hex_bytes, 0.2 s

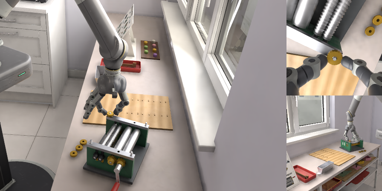R -62 711 967, 0 100 0, -99 0 -15, 24, tips 0 -25 176, 30 98 175, 0 22 178, -30 97 176. Base. Camera 858, 6 54 84, 99 -10 0

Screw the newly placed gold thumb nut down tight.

800800800800800800CF28007CE80280080080080082C805800800800800800800
